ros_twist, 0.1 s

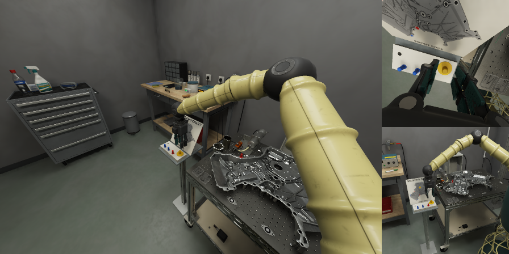R 776 130 103, -1 0 -100, -66 -75 1, 40. Base. Camera 140 9 616, 85 8 -52, 9 -100 0

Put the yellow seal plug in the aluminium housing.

twist: {linear: {x: 0.007, y: 0.005, z: -0.038}, angular: {x: 0.00, y: 0.00, z: 0.00}}
gripper: {position: 0.040}
cmd_vel: {linear: {x: 0.000, y: 0.000}, angular: {z: 0.00}}
